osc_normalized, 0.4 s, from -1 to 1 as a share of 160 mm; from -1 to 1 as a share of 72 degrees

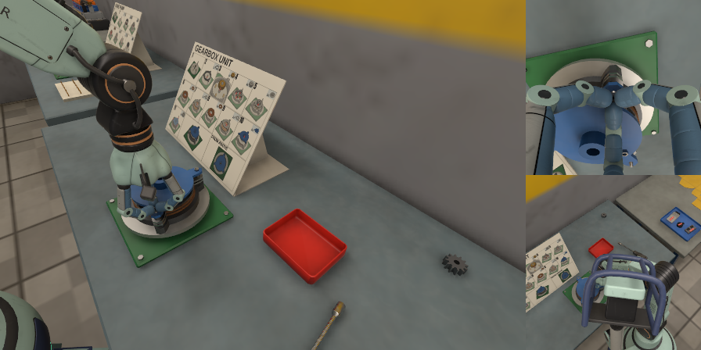R 284 120 90, 0 0 -100, -92 38 0, 4, tips 0 -10 132, 9 5 133, -9 5 133. Base. Camera 350 -281 465, 28 73 -62, 94 -33 3

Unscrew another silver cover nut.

[0.011, 0.008, 0.038, 0.000, 0.001, 0.307, 1.00, 0.000, 0.000, 0.000, 0.000, 0.000, 0.000, 0.000, 0.000, 0.000, 0.000, 0.000, 0.000]
